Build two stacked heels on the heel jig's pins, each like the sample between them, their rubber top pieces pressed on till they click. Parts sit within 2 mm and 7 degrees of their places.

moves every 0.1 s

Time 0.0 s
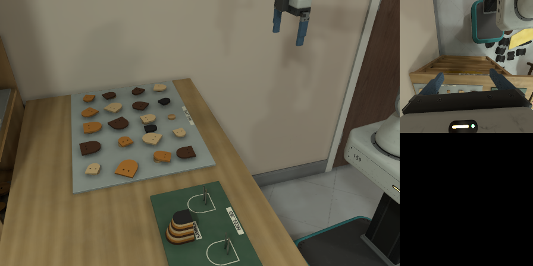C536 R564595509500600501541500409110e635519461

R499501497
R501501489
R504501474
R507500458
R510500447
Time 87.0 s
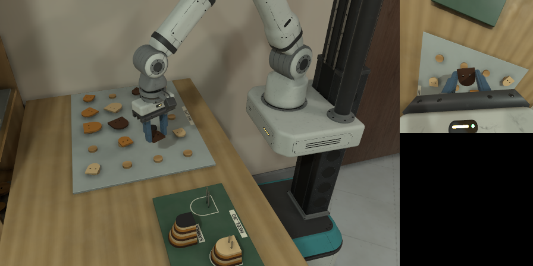C536 R468648451499600501429500429042e529535495

R534500443499469499500
R534500443500470500500
R535500443500470500500
R535500443499470500500
R534500443499470499500
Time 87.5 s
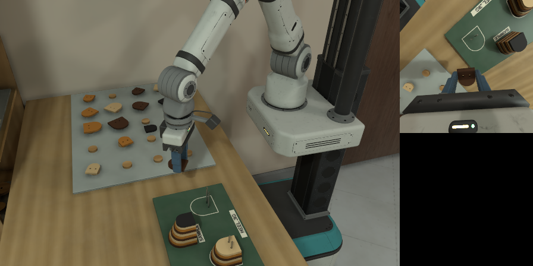C536 R487648421499600501479500402042e535539481

R534500443499471499500
R534500443500474500500
R535500443500478500500
R534501444499483500500
R531501449499489500500
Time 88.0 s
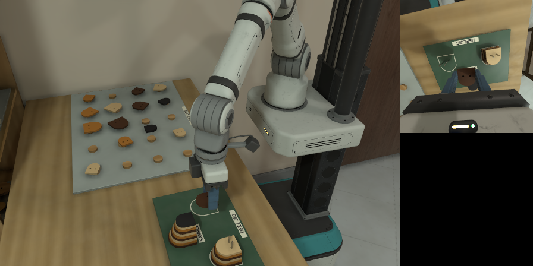C536 R505648390500600500524501403042e542548464

R528500455499493500500
R521500465
R515500476
R507500488500500499500
R502499496
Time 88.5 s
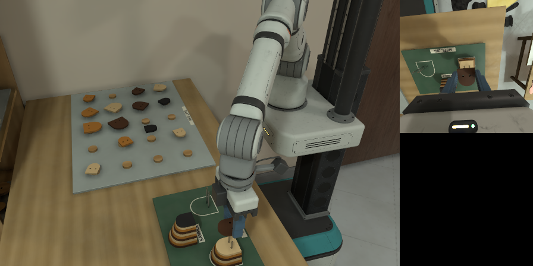C536 R516648374500600500530500405042e546556454

hold
hold
hold
R500509500
R500517500500501500500
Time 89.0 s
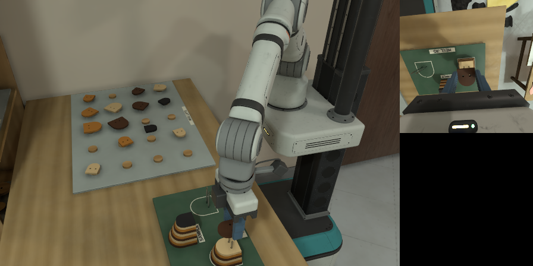C536 R515650374500600500530500405042e545557454

R500520500
R500516500
R501512501
R501510500
R500512500
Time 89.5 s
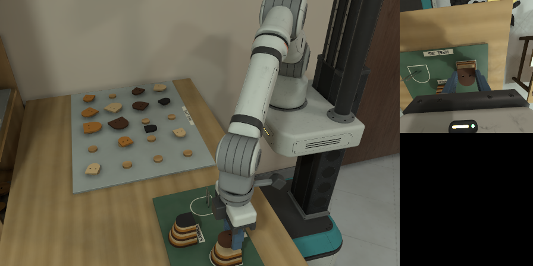C536 R516658374500600500529500404042e545560452

R500514500
R500512500
R500508500
R500504501
hold
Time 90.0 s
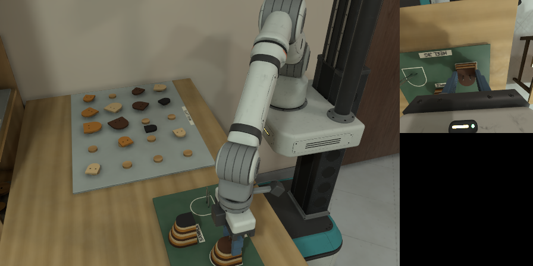C536 R516662374500600500529500404042e544562451

hold
R500502500501500500515
R500502500501500500512
hold
hold
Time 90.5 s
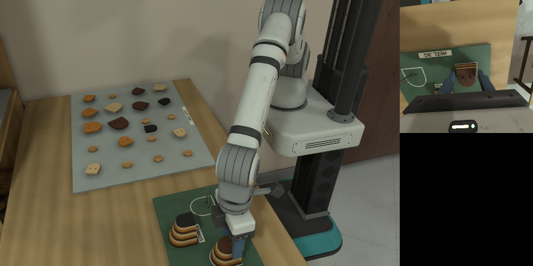C536 R516663374500600501529501404054e544562450

hold
hold
R500487500
R498474503
R489471515
R477476530500501500500
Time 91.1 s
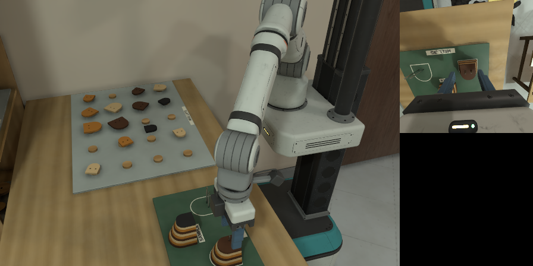C536 R514655376500600501529500404054e544557454

R468485542500505499500
R464494549500509500500
R462499551500514500500
R461500551501518500500
R461500551501520500500
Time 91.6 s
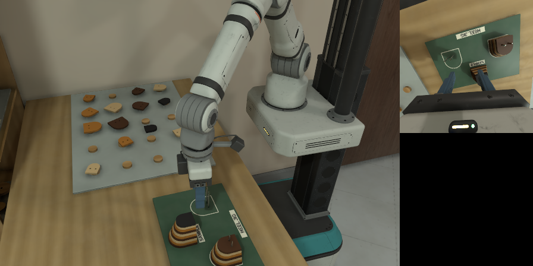C536 R495651401501600500509500400054e536546469

R461500551501522501500
R462499552500522501500
R462500552500522500500
R461500551501522500500
R461500551501522501500
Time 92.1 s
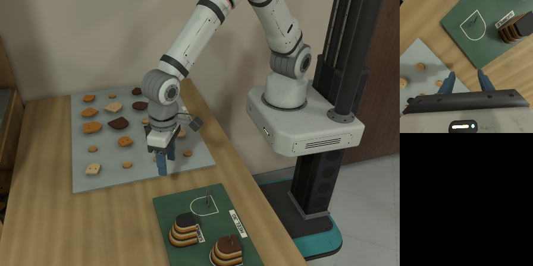C536 R474651429501600500469500405054e528541483

R462500552500522501500
R462500552500522500500
R461502551501522500500
R461504551501522500500
R462506551500521501500
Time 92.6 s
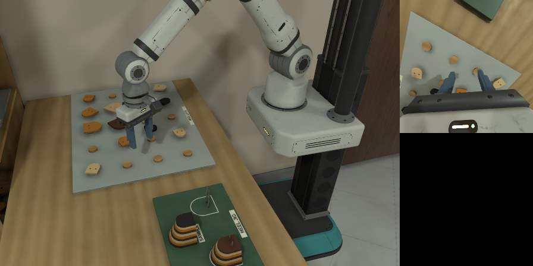C536 R453652456501600500433500425054e518541495

R463510549500518501500
R468516543500512500500
R474522535501507500500
R483523522501503501500
R492521511
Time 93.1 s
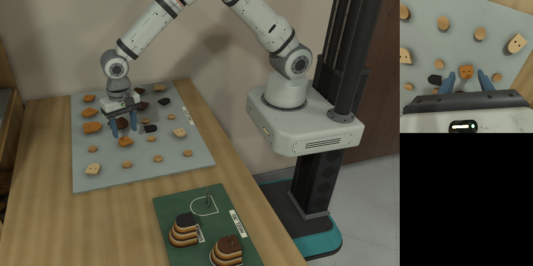C536 R438661477500600500419500441054e507548503

R498512504
hold
R501500500500501500500
hold
R500500500500500500500
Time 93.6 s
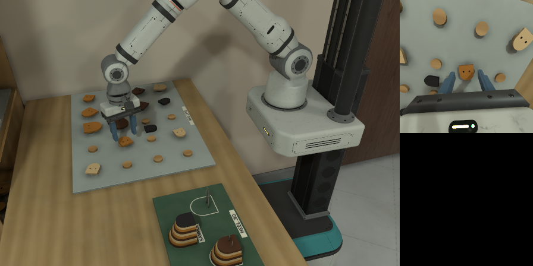C536 R437664478500600500419500441054e505549503

hold
hold
R500507500
R500514500
R500515500
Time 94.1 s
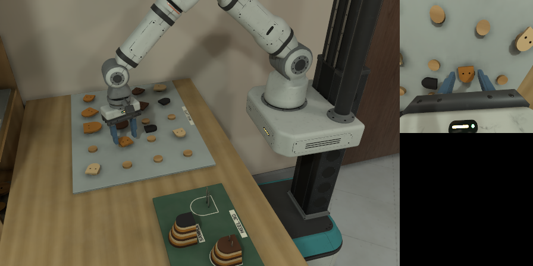C536 R437668478500600500419500441054e504550502

R500511500
R500506500
hold
hold
R501499500500500500475
